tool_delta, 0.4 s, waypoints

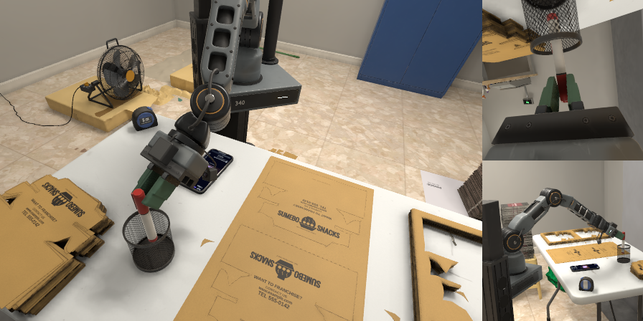R -132 351 293, -51 53 -68, 80 -1 -61, 17. Camera 514, 4 66 75, 100 -7 0

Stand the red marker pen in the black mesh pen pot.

R537500522500500500483
